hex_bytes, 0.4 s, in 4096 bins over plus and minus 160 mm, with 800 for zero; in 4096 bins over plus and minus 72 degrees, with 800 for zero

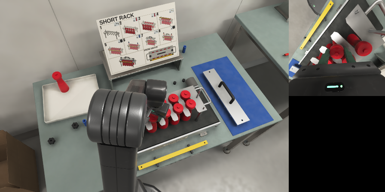R 53 858 389, 0 100 0, -93 0 37, 48. Base. Camera 1082, 1 87 50, 100 -1 0

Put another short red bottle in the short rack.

80281680A8008008006BD800800800
